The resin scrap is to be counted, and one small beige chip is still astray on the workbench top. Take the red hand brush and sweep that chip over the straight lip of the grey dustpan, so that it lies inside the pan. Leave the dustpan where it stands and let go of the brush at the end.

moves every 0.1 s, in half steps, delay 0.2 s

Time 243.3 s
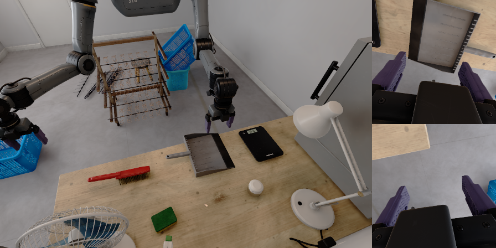C547 R334659369500600500405500470094e378607448 L535656388500600500405500470094e521606478

hold
R500504500 L500504500
R500514500e500514500 L500514500e500514500
R500526500e500530500 L500526500e500530500
R500538500e500540500 L499538502e500540500
R500548500e500540500 L500548500e500542500
R500550500e500542500 L500552500e500542500
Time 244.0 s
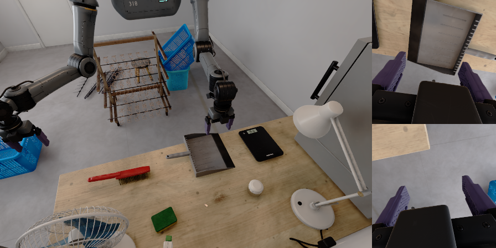C547 R334665369500600500405500470094e378612448 L535661388500600500405500470094e521611478

R500548500e500542500 L500548500e500542500
R500542500e500542500 L500542500e500542500
R500538500e500540500 L500538500e500540500
R500538500e500540500 L500538500e500540500
R500542500e500540500 L500542500e500540500
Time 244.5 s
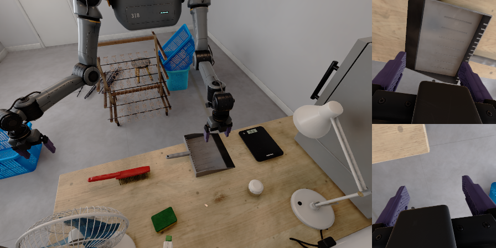C547 R334678369500600500405500470094e378624448 L535674388500600500405500470094e521623478

R500540500e500540500 L500540500e500540500
R500538500e500540500 L500538500e500540500
R500540500e500540500 L500540500e500540500
R500540500e500540500 L500540500e500540500
R500534500e500540500 L500536500e500540500
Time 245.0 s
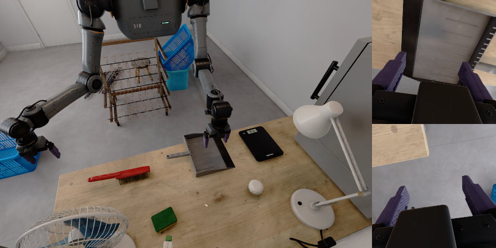C547 R334689369500600500405500470094e378635448 L535686388500600500405500470094e521634478

R500524500e500540500 L500524500e500540500
R500512500e500524500 L500512500e500524500
R500504500
hold
hold
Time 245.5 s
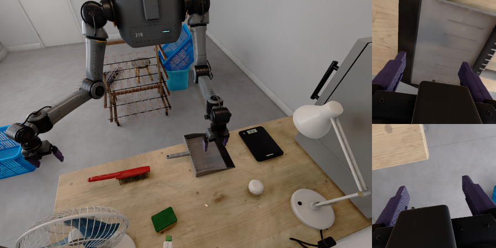C547 R334694369500600500405500470094e378643448 L535691388500600500405500470094e521641478

hold
R512496495498492499500 L502500505
R525490491498482499496 L505500512498500499500
R539484487496474498500 L512500520496500498500
R547482484496468498494 L516500529494500499500
R552482483496464498504 L520502540492500498500
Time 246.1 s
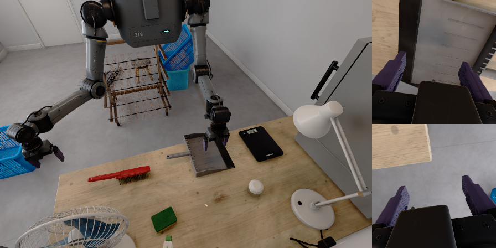C547 R338693367500600499408500462094e381643448 L535691390500600499405500470094e521643481

R551482484495464497490 L523502546490500497500
R552482483496464495500 L526500553490500497500
R552484483496464495495 L528500558490500497500
R552484483496464495500 L531500562488500496500
R551486484497464496495 L532500567488500496500
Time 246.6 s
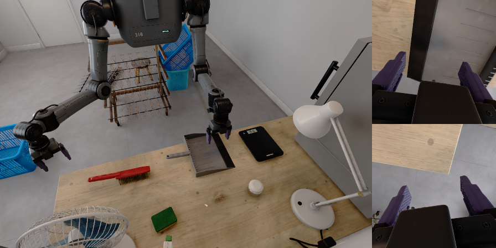C547 R352688362504600495426500433088e388644446 L542691402502600490405499470094e520649497

R552486483497464496500 L533502570487500495500
R552488483497464496497 L533500570487500495500
R552490483498464495500 L535500571487500495500
R552490483498464495500 L536500569487500495500
R551490484498464495500 L534500568487500495500
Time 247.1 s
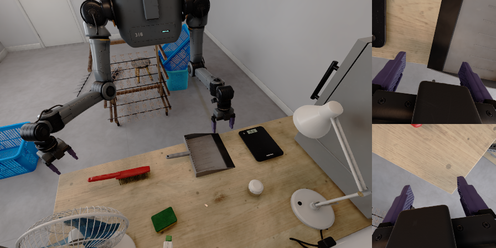C547 R367684358510599495454500411078e395642442 L551691421507597478405500470094e511652518

R548494487498466495500 L531500564488500496500
R530496491497480496500 L520500540
R511498497499494497503 L508500511498500499500
R501500498 L503500499e507502495
Le511502492
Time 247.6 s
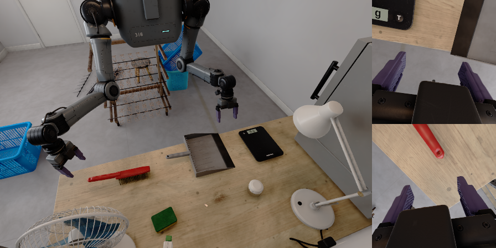C547 R378682355515599496479500402078e400640439 L558691436509595469404500471094e497650523

hold
R500500500500500500497 Le509502487
hold
Le511504483
Le513504480
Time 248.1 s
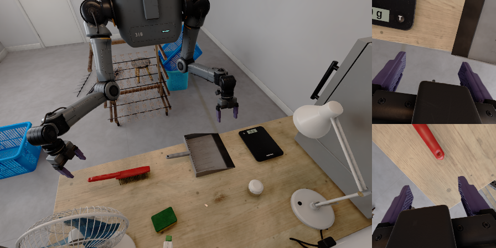C547 R378682354516599497479500402081e400640439 L558691436510595469404500470094e500651522

R511498497500492500500 L507498513498500499500e504500488
R532496490499476497500 L518500539494500499500e482496500
R537498490499474497500 L520500543492500498500e483498502
R519498494501488498503 L509500521e508502502
Le526504502
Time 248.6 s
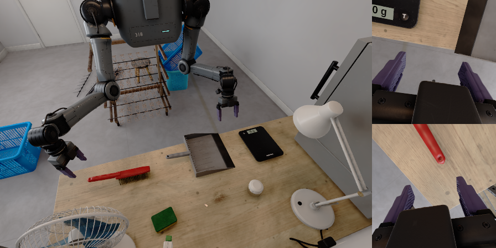C547 R382681353517599498490500400076e402639437 L561691442511593466405500470094e500651520

Le535504507
L500502500e539504512
R501502503500500500503 Le545502517
R500500500500500500495 Le551500523
R500500500 L500502500499500502500e557498528
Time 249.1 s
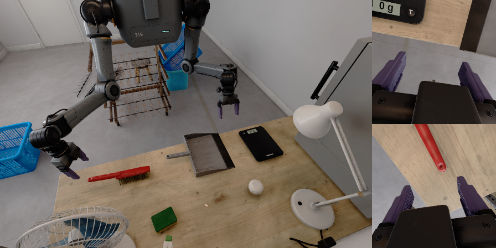C547 R384681353517598499493500400079e402639436 L562691443511593465405501470094e510652524

Le560494532
R500500500500500500505 Le565490535
Le569486537
R500500500 Le571482533
Le573478532
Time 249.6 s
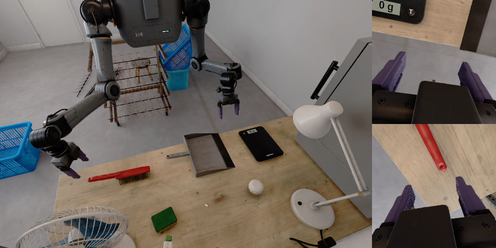C547 R383681353518598499493500400074e402639436 L562691443511593465405500470094e527650533

Le574472530
Le573468525
R508500498498494499497 L502500508e566464533
R530500491499480497500 L512500529496500500500e544462557
R545498488500470496505 L519498542492500498500e515466574
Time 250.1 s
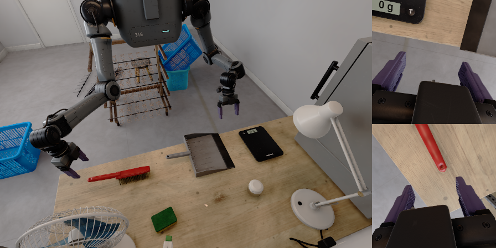C547 R384681353518598499494500400074e402638436 L562691443511593465405500470094e547642542

R547498489500468496500 L520498540492500498500
R540498489500472496500 L515498528492502498500
R530500491501478498500 L510498519
R517500493501488498500 L507500513498500499500
hold
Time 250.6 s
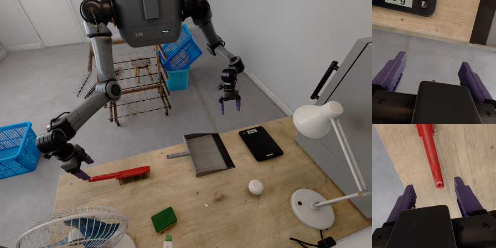C547 R395681350521598504520500402069e405635432 L566690452512590459404500471094e548635557

R500500500500498500500
hold
hold
R504520500500500500495
R508542502498502499490
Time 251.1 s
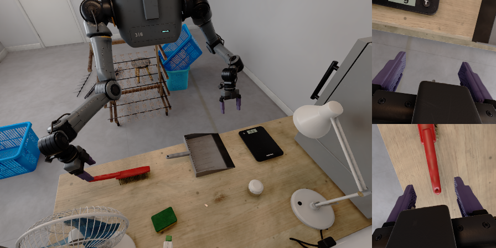C547 R396681349521598505524500403069e405635431 L567690453513590459404500470094e547635558

R512558504
R512562502500500500486
R512560502
R510554503500500500497
R510546503
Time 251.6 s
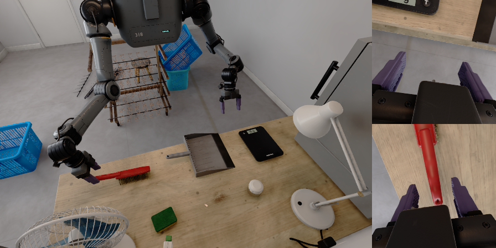C547 R399694349521598505523500403055e401637433 L567690453513590459404500470094e547635558

R506532501
R504516500
hold
R500500500
R500500500498500499460
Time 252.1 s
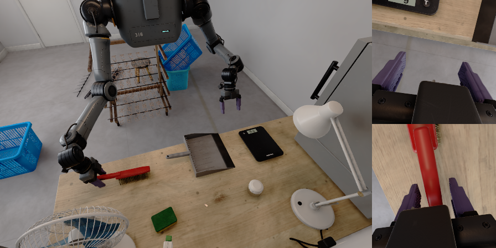C547 R401703350521598505523500403052e399637434 L567690453513590459404500470094e547635558

R500500500500500500460
R500500500500500500460
hold
hold
R502500501500500500460
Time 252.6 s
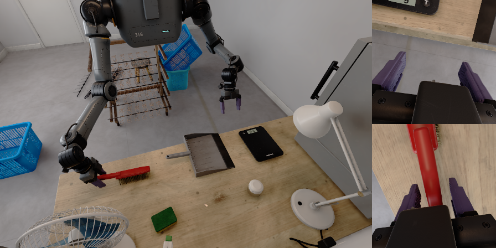C547 R401703350521598505523500403048e399637434 L567690453513590459404500470094e547635558

hold
R500500500
hold
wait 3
R500482500
R500464500
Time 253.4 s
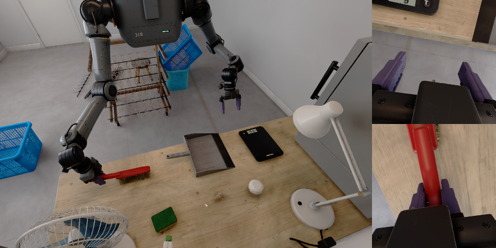C547 R401703350521598505523499403026e399637434 L567690453513590459404500470094e547635558

R500446500501500498500
R498434499
R499434497
R501442498
R503456499
